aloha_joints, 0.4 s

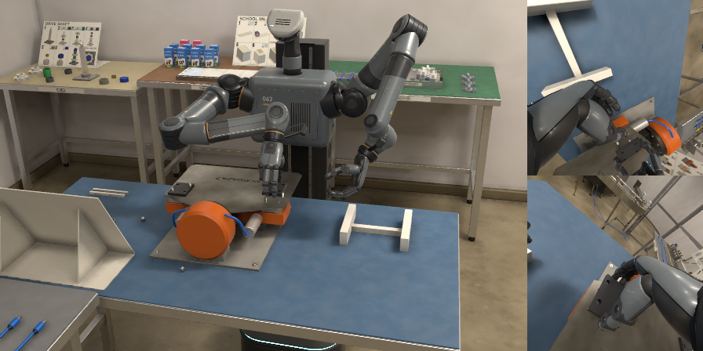R joints 68 38 -67 134 41 -106 97, 439 37 158, 1 -1 -100, 100 1 1, 74, tips 17 -3 124, 27 88 125, 6 88 124, -14 43 56. L joints 5 147 -20 140 -145 -20 55, 416 210 171, 49 -86 -14, -15 -24 96, 34, tips 17 -22 124, 26 -72 125, 6 -72 124, -15 -72 121. Torso joints 587. Base. Camera 2114 516 990, -87 -27 -41, -28 96 -3
[0.080, 2.563, -0.354, 2.436, -2.527, -0.351, 0.955, 0.35, 0.017, -0.022, 0.124, 0.026, -0.072, 0.125, 0.006, -0.072, 0.124, -0.015, -0.072, 0.121, 1.182, 0.659, -1.176, 2.339, 0.723, -1.859, 1.698, 0.77, 0.017, -0.003, 0.124, 0.027, 0.088, 0.125, 0.006, 0.088, 0.124, -0.014, 0.043, 0.056, 0.587, 0.000, 0.000, 0.000]

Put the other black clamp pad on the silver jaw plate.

[0.080, 2.563, -0.354, 2.436, -2.527, -0.351, 0.955, 0.36, 0.017, -0.023, 0.123, 0.026, -0.072, 0.125, 0.006, -0.072, 0.124, -0.015, -0.072, 0.121, 1.167, 0.669, -1.194, 2.346, 0.694, -1.836, 1.697, 0.62, 0.019, 0.024, 0.125, 0.026, 0.076, 0.124, 0.006, 0.075, 0.123, -0.013, 0.043, 0.056, 0.587, 0.000, 0.000, 0.000]
